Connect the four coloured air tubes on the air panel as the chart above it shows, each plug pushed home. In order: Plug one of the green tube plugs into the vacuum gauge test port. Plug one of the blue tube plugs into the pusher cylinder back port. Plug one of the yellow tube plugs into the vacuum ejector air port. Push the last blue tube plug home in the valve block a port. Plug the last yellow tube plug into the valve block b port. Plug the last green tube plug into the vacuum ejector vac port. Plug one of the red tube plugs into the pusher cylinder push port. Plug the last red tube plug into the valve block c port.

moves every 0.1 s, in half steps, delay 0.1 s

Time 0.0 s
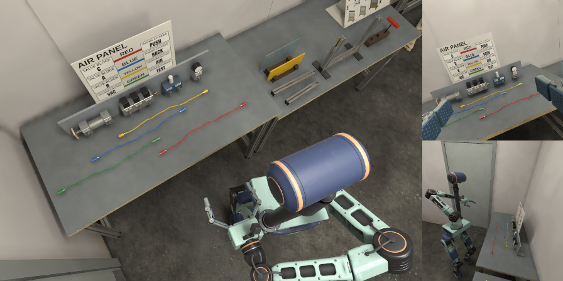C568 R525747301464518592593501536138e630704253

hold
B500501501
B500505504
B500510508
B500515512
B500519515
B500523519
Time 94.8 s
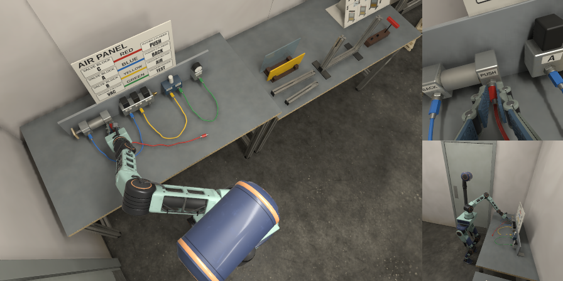C568 R393827394455558568583500555015e455727291

hold
hold
hold
hold
hold
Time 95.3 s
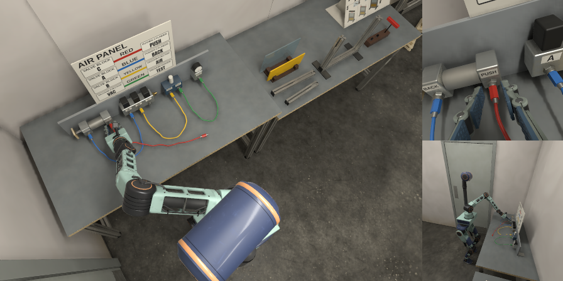C568 R393827393455558568583500555034e455727291

R506490496500504500500
R515470485500510500500
R530456476500518500500
R550456474502528500500
R563466482502534500503
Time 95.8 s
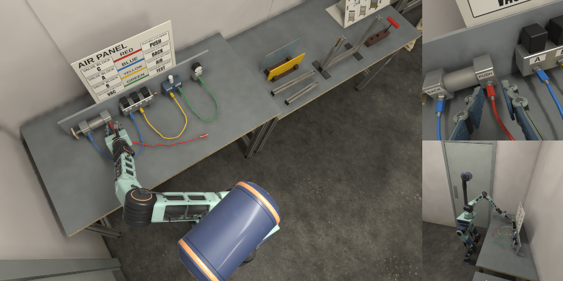C568 R398820390462558572589500546034e456725283

R570484491502536498500
R576496499500536498500
R578502501500538500500
R578502502502538500500e500574446
R578502501502538498500e501576454
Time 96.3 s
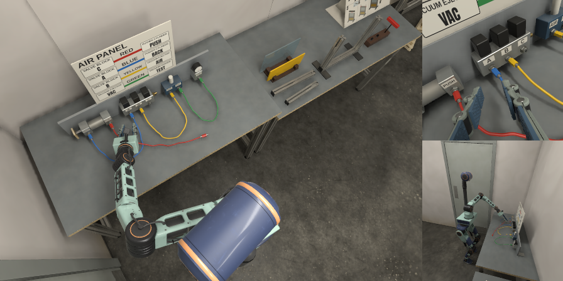C568 R418817388487559580599501515037e458735262

R578502499502536498500
R580502500500538500500
R576502501500538500500
R578504501500538498500
R576504501500536498500e496538500
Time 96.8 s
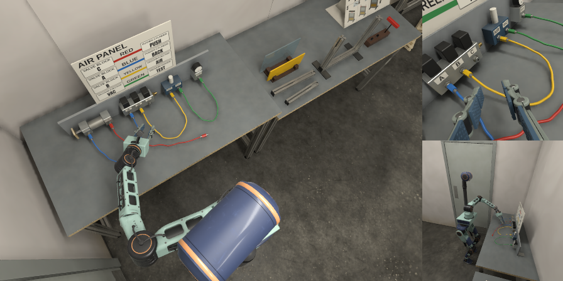C568 R439818387515559580598501481037e458750255

R578502501500536500500e494534506
R578502501500536500500
R578502499500538498500
R578502499500536498500
R578502499500536500500e488522523
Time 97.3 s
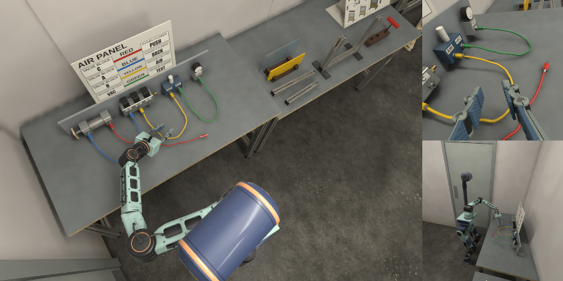C568 R460819387541559570586500449037e456757257

R578502499500536500500e488522527
R578504497500536500500
R576504499500538500500
R576504499500538500500
R570514499500536498500
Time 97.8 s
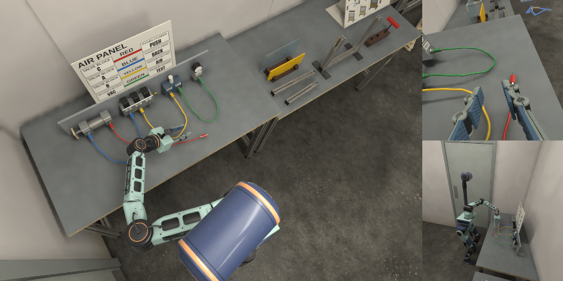C568 R481820386562559552564501423037e453761265

R564526499500534498500e487526549
R548538503500530500500e490532551
R532544504500524500500e493532545
R518536503500516500500
R506516502
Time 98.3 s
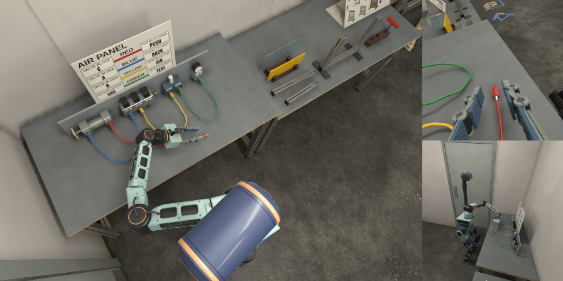C568 R494828387574559533540500408037e450767279

hold
hold
R500500500
R502502502
R510514505
R519528511500502500490
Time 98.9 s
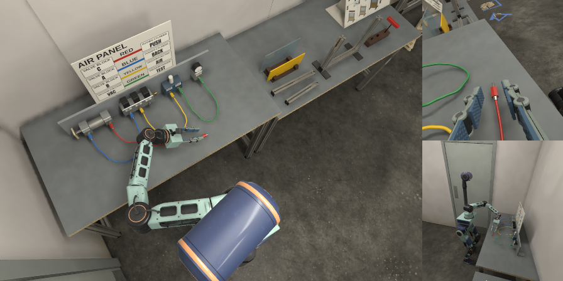C568 R495829387574559532539500408037e450769281

R523536514500504500500
R521536515e500522522
R519532509500502502500e501522514
R512526505
R506516502
